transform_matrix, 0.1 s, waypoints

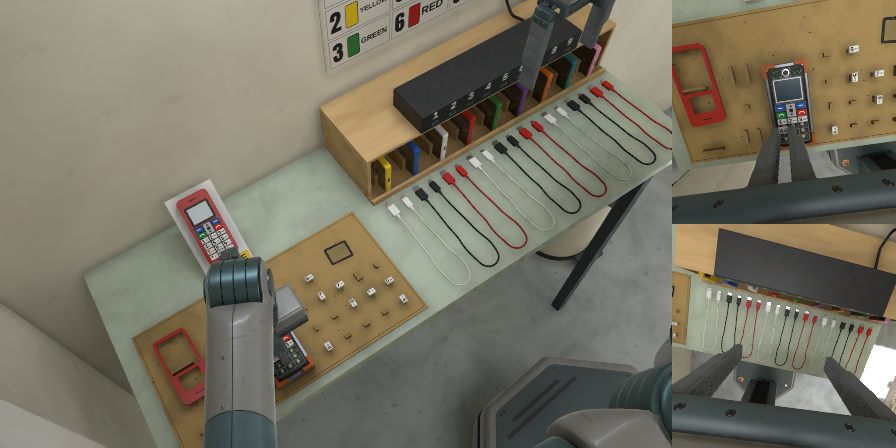R 514 -93 275, 0 0 -100, 0 -100 0, 128. L 477 512 49, 0 0 -100, -9 -100 0, 13. Base. Camera 155 559 904, 46 -27 -85, -60 -80 -7
right matrix: 1.000 -0.001 -0.002 0.514 -0.001 -1.000 -0.001 -0.093 -0.002 0.001 -1.000 0.275; gripper: 0.128
left matrix: 0.996 -0.091 -0.002 0.477 -0.091 -0.996 0.002 0.512 -0.003 -0.002 -1.000 0.049; gripper: 0.013
base: 0.000 0.000 0.000

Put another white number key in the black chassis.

right matrix: 1.000 -0.001 -0.001 0.514 -0.001 -1.000 0.000 -0.093 -0.001 0.000 -1.000 0.276
left matrix: 0.994 -0.105 -0.001 0.476 -0.105 -0.994 0.003 0.511 -0.002 -0.003 -1.000 0.042; gripper: 0.010
